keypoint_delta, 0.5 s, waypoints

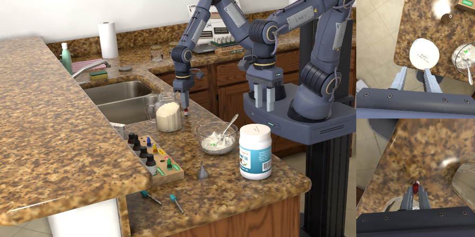R -17 680 1882, 1 100 0, -48 1 -88, 12. L 227 494 1315, 1 100 -1, -55 1 83, 38. Base. Camera 732, -3 37 93, 100 7 0

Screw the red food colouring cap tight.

R501506500503499475494499523 L500500500 B500500500
